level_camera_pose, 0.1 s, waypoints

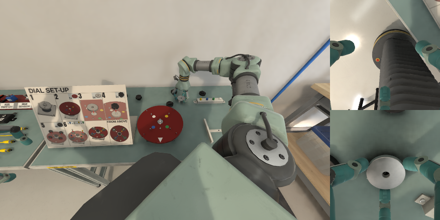R 117 517 598, 0 100 0, 100 0 3, 54, tips 0 -34 146, 31 18 146, -29 17 147. L -416 300 96, 0 100 0, 16 0 99, 94, tips 0 55 147, 48 -27 147, -48 -27 146. Base. Camera 540, 0 73 68, 100 0 0
R529629399500600500600500503054t500500500i500500500m500500500 L396575274500600500516500599094t500500500i500500500m500500500 B500500500

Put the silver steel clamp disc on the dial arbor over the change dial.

R529629400500600500600500502036t500512497i485491495m514492495 L396575274500600499516501599093i501501500m499500500 B500500501
